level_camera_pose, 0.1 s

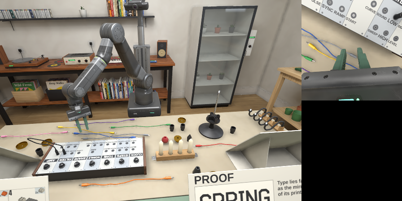R -385 558 685, 12 98 -17, -81 -1 -58, 26. Base. Camera 668, -1 49 87, 100 2 0
R404640421512598483419499442026 B500500500

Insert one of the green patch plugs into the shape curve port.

R414642431500600500431500428026
